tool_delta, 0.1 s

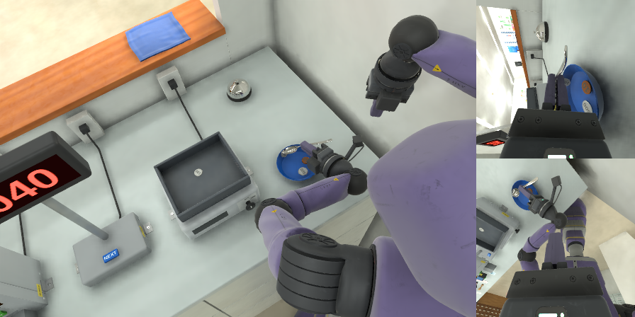R 191 530 411, -7 99 8, 97 8 -22, 0. L 69 772 494, -55 28 79, 13 96 -25, 2. Camera 827, -13 85 52, 99 15 0

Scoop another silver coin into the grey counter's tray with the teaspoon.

R500500500 L500493495509499502498
